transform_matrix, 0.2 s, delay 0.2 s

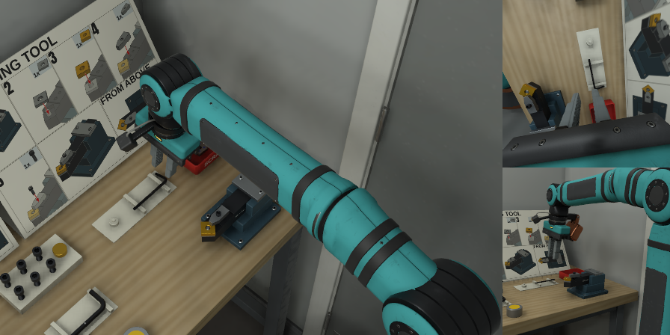R 587 -152 126, 10 3 -99, 99 -14 9, 22. Camera 47 561 1351, 27 -52 -81, -86 -51 5
matrix: 0.141 0.985 0.099 0.587 0.989 -0.144 0.026 -0.152 0.040 0.094 -0.995 0.126; gripper: 0.022

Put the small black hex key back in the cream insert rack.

matrix: 0.146 0.989 0.007 0.572 0.989 -0.146 0.004 -0.147 0.005 0.007 -1.000 0.182
